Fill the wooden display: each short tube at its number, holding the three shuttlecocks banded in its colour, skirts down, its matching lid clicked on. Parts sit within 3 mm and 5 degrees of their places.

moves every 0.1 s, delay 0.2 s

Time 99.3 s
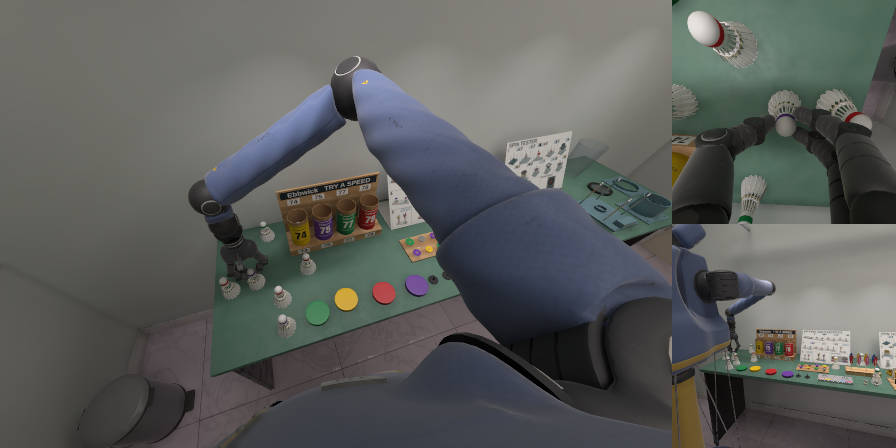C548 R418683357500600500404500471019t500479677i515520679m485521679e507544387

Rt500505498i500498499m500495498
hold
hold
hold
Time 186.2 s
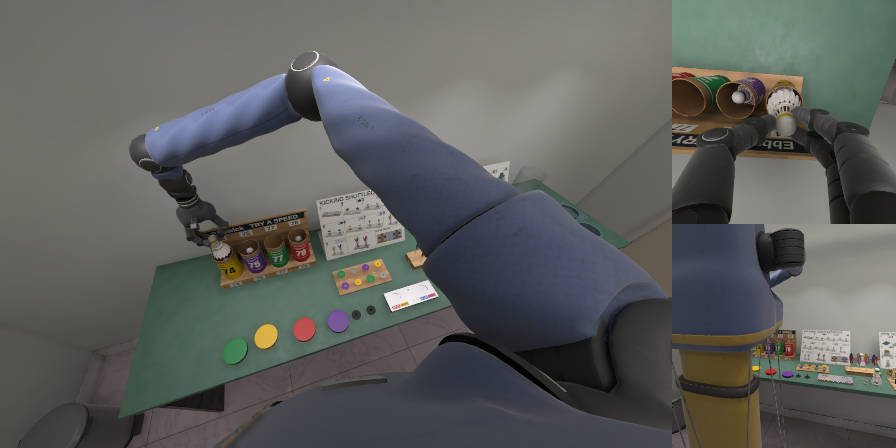C548 R383665381499600500405499470019t500479677i515520679m485520679e486541378

R500513498e497507499
R500513498
R500513498
R500514498
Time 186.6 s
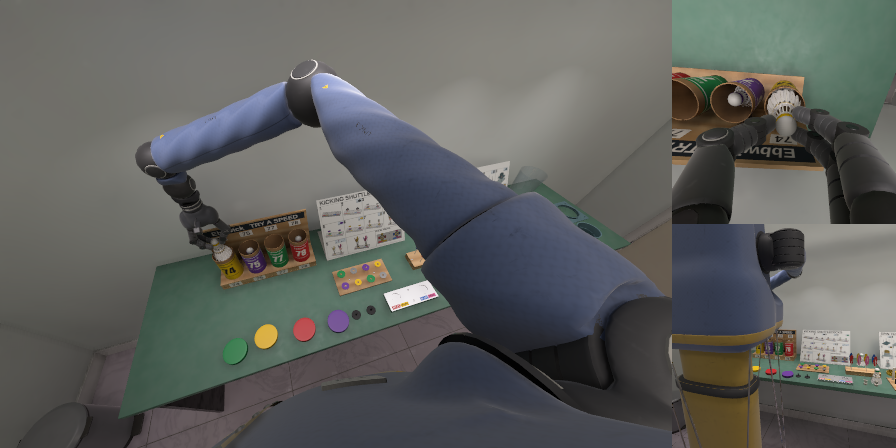C548 R383671381499600500405499470019t500479677i515520679m485520679e485544377

R499514499
R499513499
R499513499
R500513499
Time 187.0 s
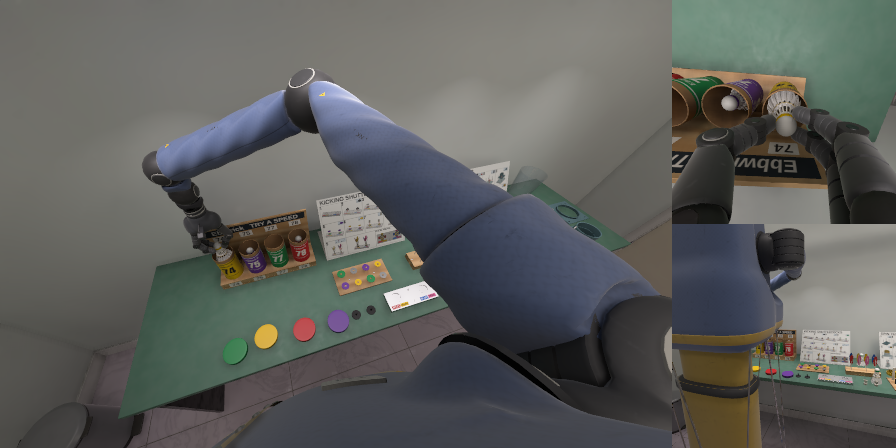C548 R382677381499600500404499470019t500479677i515520679m485520679e484548377

R500510499
R500508499
R500506499
R500505498
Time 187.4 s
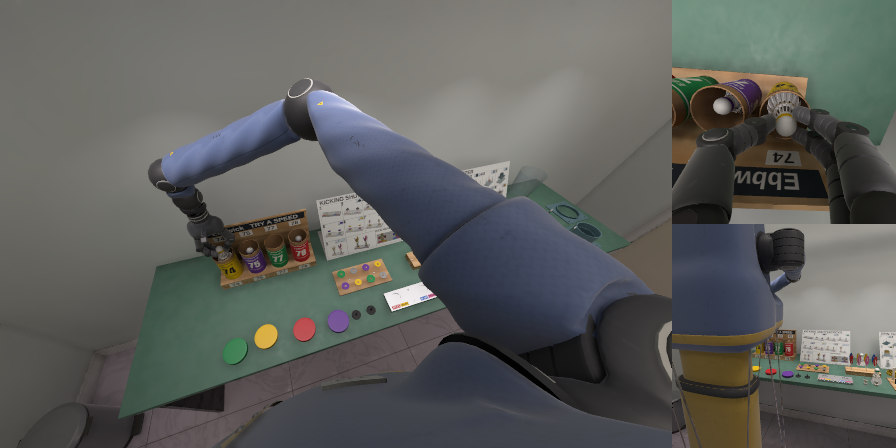C548 R382682381499600500405499470019t500479677i515520679m485520679e483552377

hold
hold
hold
R500499499t500502500
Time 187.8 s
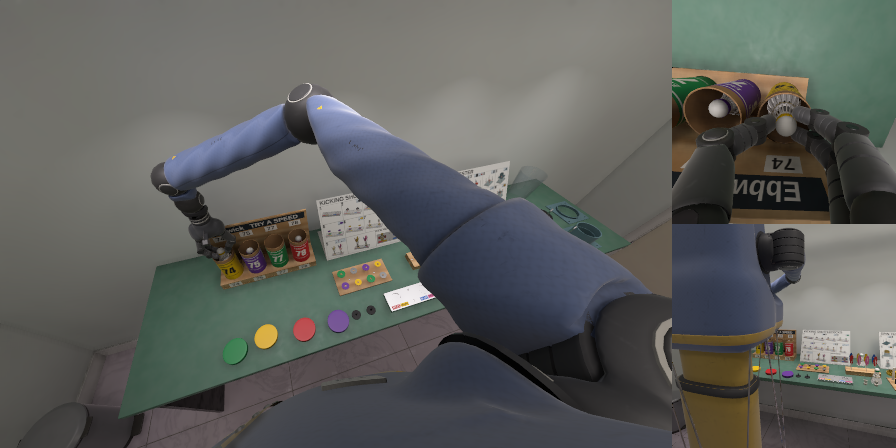C548 R382684381498600500405499470019t500479677i515520679m485520679e483553377

Rt500501500i500499500m500499500
Rt500499500i500501500m500501500
Rt500498500i500503500m500503500
Rt500497500i500504500m500504500
Rt500496500i500505500m500505500
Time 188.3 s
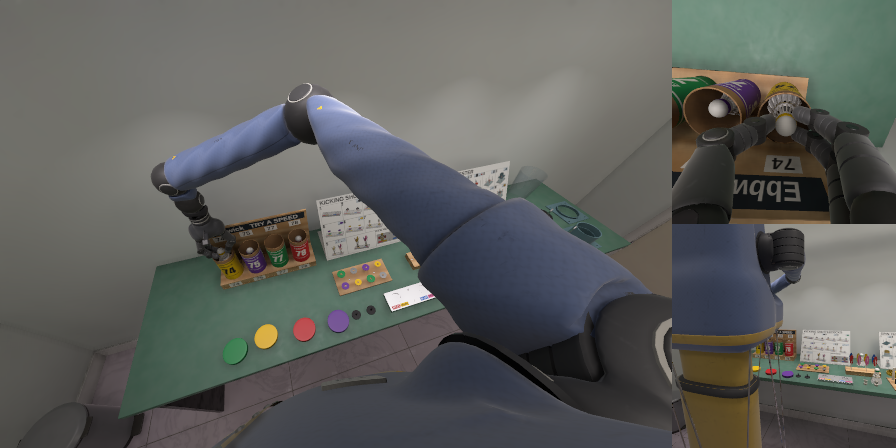C548 R382684381498600500405499470021t500477677i515521679m485521679e483553377

hold
Rt500498499i500502499m500502499
Rm500500499
hold
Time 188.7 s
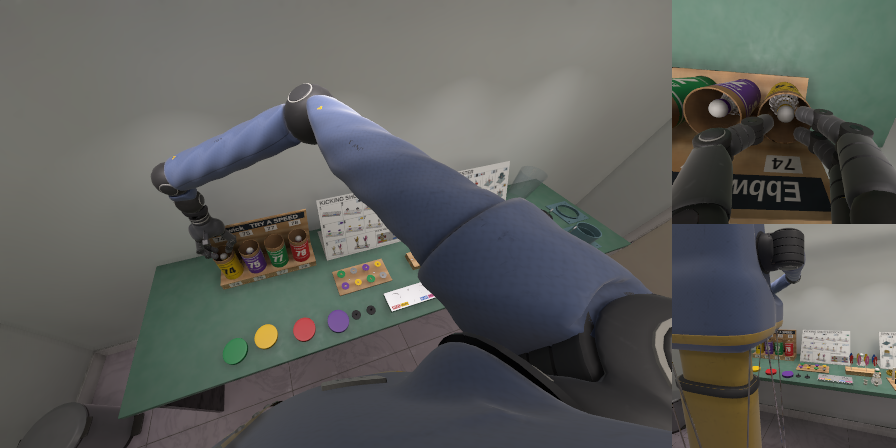C548 R382684381498600500405499470029t500473676i515525678m485525678e483553377

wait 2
Rt500505500i500496500m500495500
R501499498
R503499496i500496500
R503499496500500499500t500504500i500495500m500495500
R502500497t500504500m500495500
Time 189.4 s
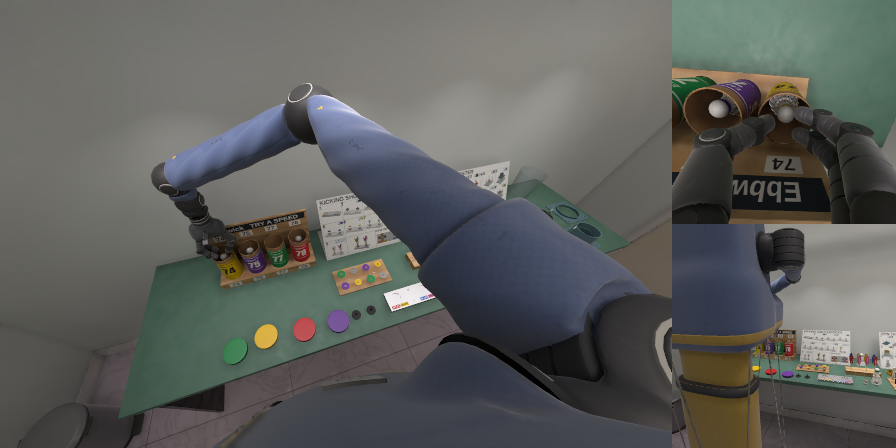C548 R383684381498600500404499470021t500478676i515522678m485521678e484553377

R500501498t500504500i500496500m500495500
R500502498t500504500i500495500m500495500
R500501499t500504500m500495500
Rt500504500i500495500m500495500
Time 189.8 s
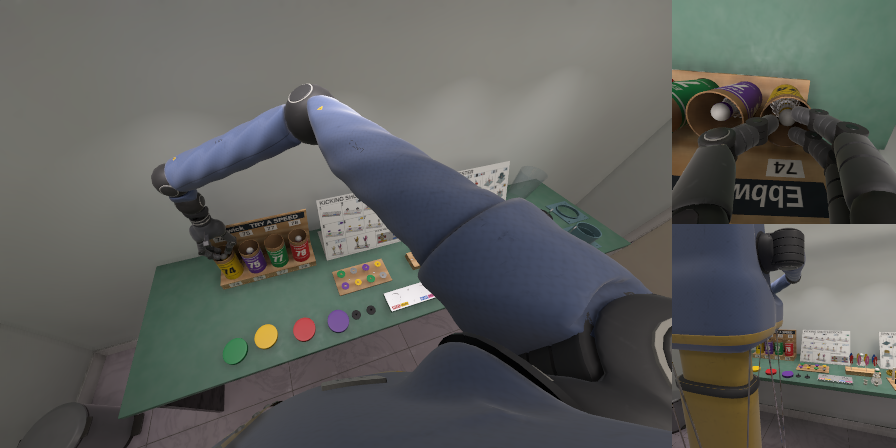C548 R383685380499600500404499470012t500482676i515517678m485516678e483553377

Rt500504500i500495500m500495500
Rt500504500i500495500m500495500
Rt500504500i500495500m500495500
Rt500504500i500495500
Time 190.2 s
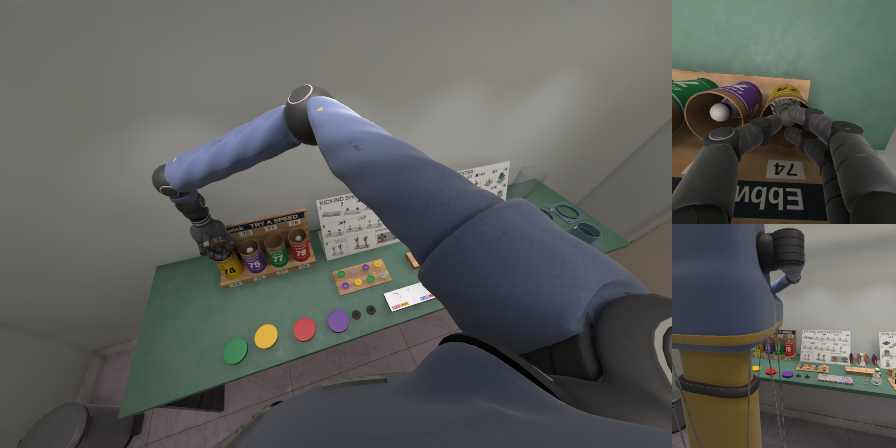C548 R384685380499600500404499470000t500488676i515511678m485509678e483554377

R500500498t500501500i500499500m500499500
Rt500502499i500498499m500498499
R500501499t500502499m500498499
hold
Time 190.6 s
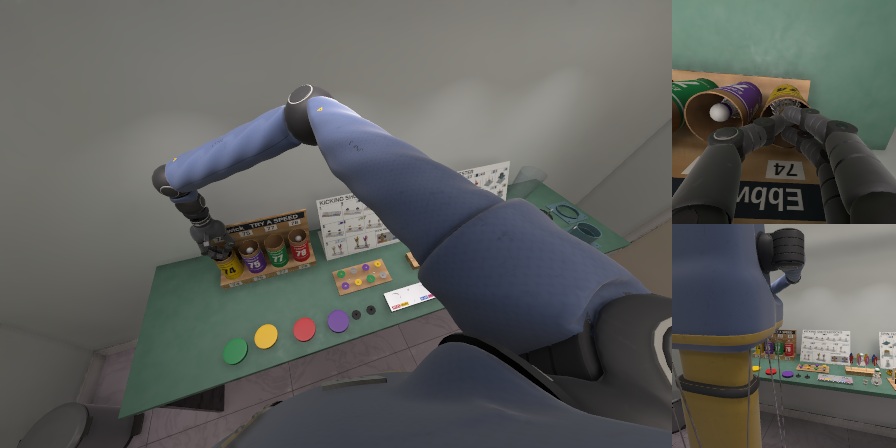C548 R384686380499600500404499470000t500491676i515508678m485507678e483554377

R500501499i500499500
R500500500
R500500501
R500501501
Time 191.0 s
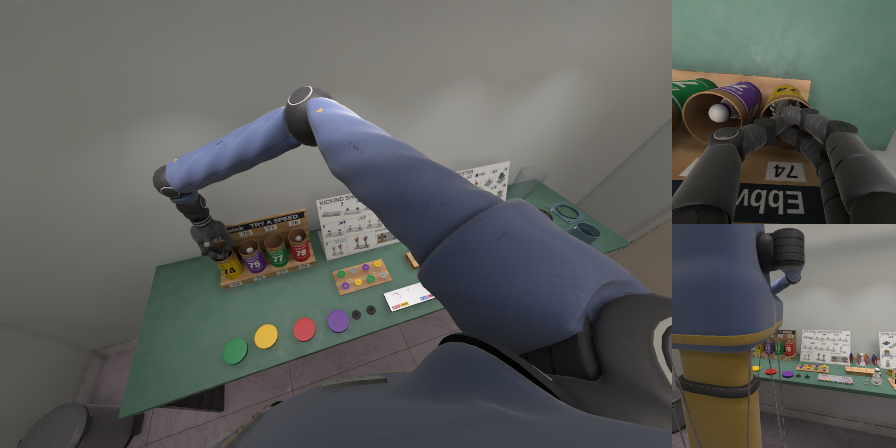C548 R384686380499600500405499470000t500491676i515507677m485506677e483554377

R500500500
R500500500m500499500
hold
hold
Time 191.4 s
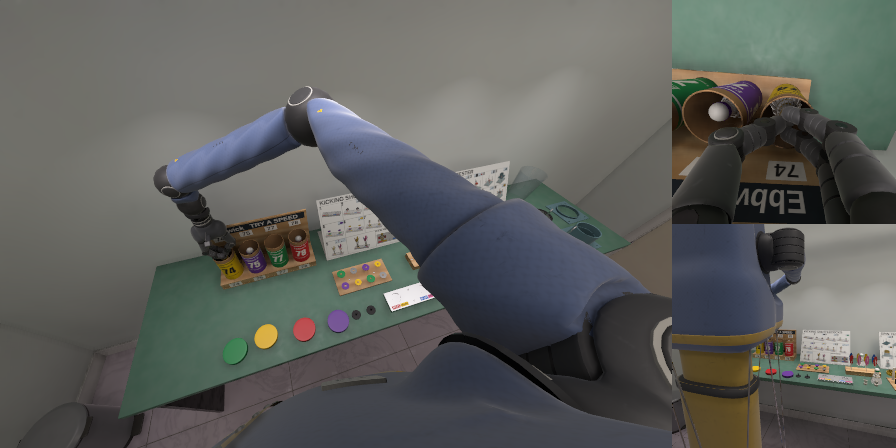C548 R384686381499600500405499470000t500491676i515506677m485506677e483555377

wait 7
R500498499
R500497499
R500496499
R500494499
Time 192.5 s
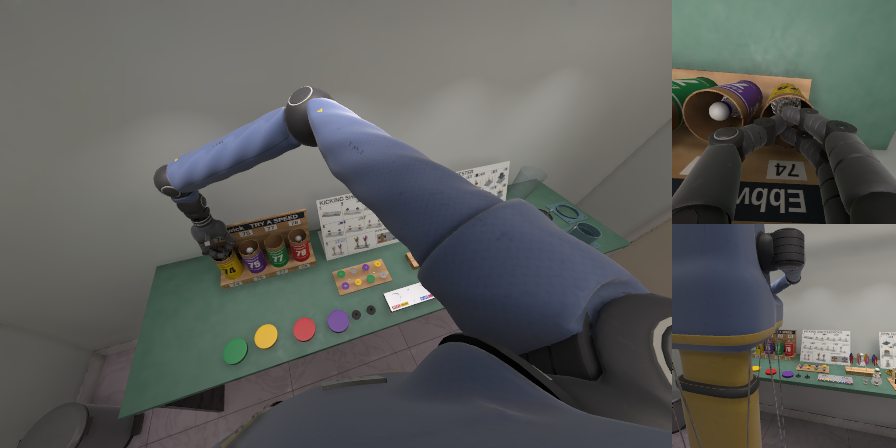C548 R384686381499600500405499470000t500491676i515507677m485506678e483554377

R500492499t500494501i500507501m500506501
R500490499t500484501i500518501m500512500
R500489499t500478501i500523501m500526501
R500489499t500480500i500520500m500523500
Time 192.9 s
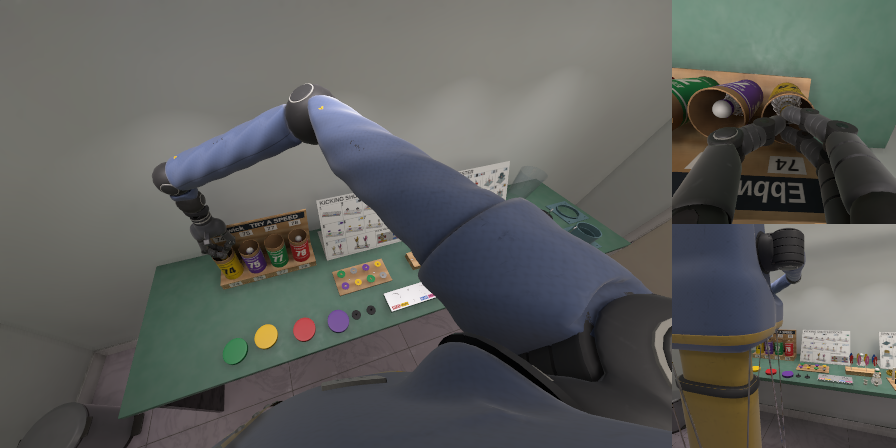C548 R384683381499600500404499470003t500486676i515512678m485510678e484553377

R500490499500500499500
R500492499
R499495499
Rt500499500i500501500
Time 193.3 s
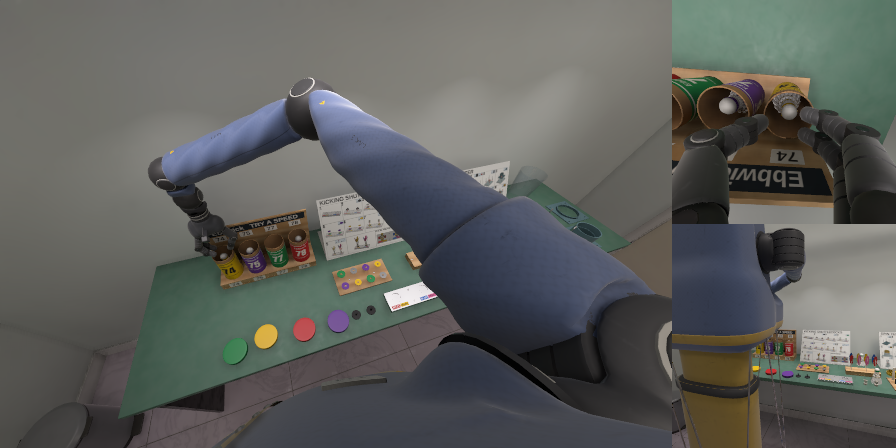C548 R384680381500600500404500470043t500466676i515532678m485532678e484550377

hold
hold
R506499500
R511498501
R517498503
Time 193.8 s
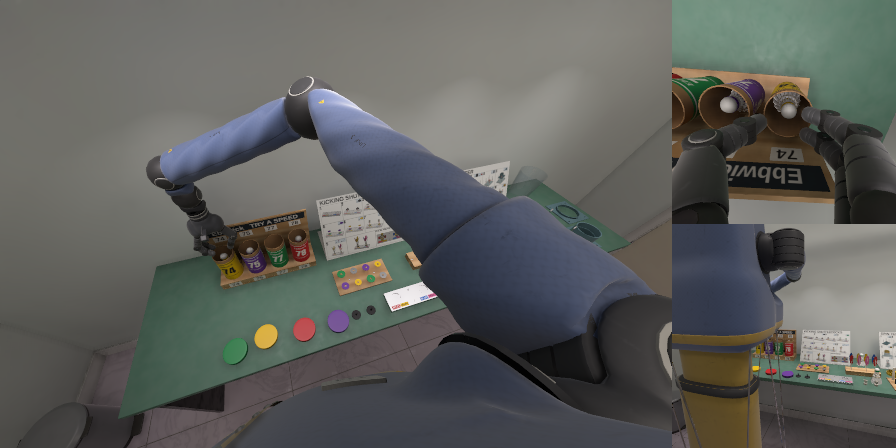C548 R385679381500600500405500470044t500466676i515532678m485533678e485550377

R521498504
R526499506e522497511
R530499507e525496511
R530499507e526497511
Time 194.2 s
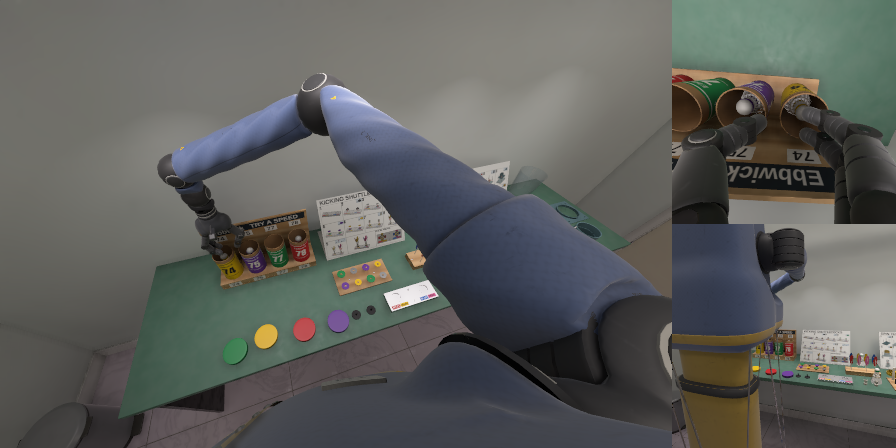C548 R395680384500600500404500470044t500466676i515532678m485533678e493550381

R527501506e523501509
R522499505e519500507
R518501503e514501505
R512502502
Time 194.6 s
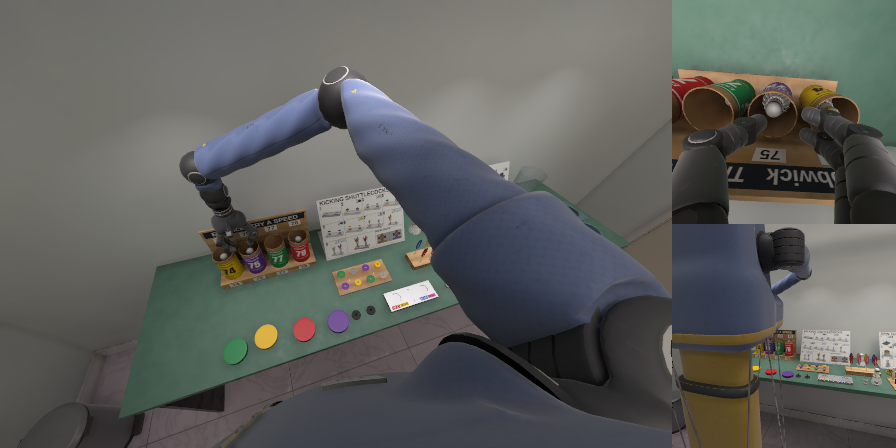C548 R405679387500600500404500470044t500466676i515532678m485533678e503547385

R508504500
R505507499
R502506499
R500503499
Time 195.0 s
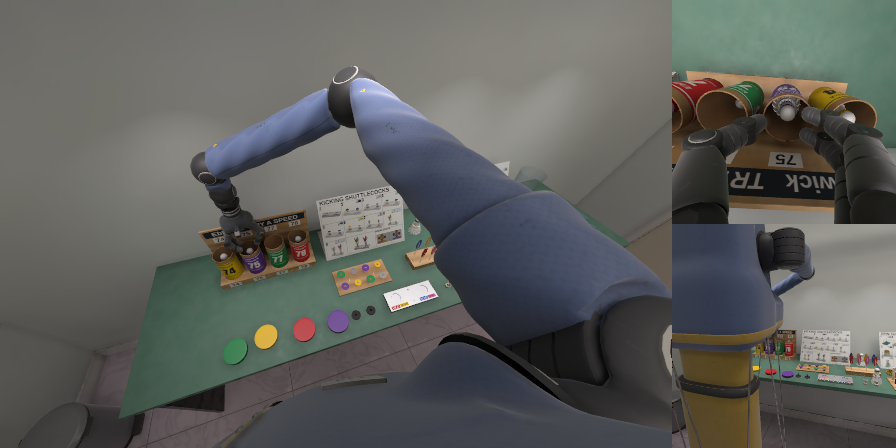C548 R408682387500600500405500470044t500466676i515532678m485533678e506549386

hold
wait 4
R498499499
hold
R499499498
